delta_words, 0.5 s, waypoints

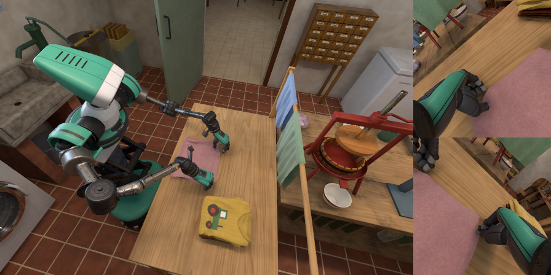R 37 917 461, 2 100 0, 99 -2 -13, 0, tips 15 54 121, 22 47 125, 5 50 126, -12 47 122, -27 49 109. L 116 909 674, -11 99 -6, -93 -8 36, 27, tips 15 -25 125, 21 -68 126, 4 -68 126, -12 -69 122, -28 -71 110. Base. Camera 1732, 4 76 64, 100 -5 0

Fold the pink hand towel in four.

R right 11 down 1 near 2 tipaway 1 open 1t504520489i496484492m500489494r500500500l500499500 L right 4 up 23 near 1 cw 2 tipright 5 open 1t500501500i500500500m500500500r500499500l500499500 B500501500
